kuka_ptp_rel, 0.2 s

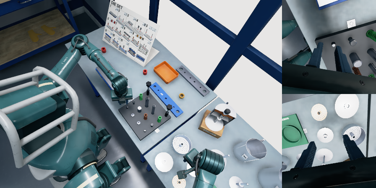R joints 114 75 -94 103 -80 107 -150, 401 -398 1056, 0 0 -100, 0 100 0, 62. L joints 99 31 -97 118 95 -84 -34, 361 75 936, 0 0 -100, 86 -51 0, 28. Torso joints 360. Base. Camera 191 -316 1808, 29 38 -88, 80 -60 1

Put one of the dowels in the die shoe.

L: PTP_REL {A1 -1.33, A2 -2.53, A3 -0.65, A4 -2.33, A5 -1.35, A6 0.82, A7 0.28}
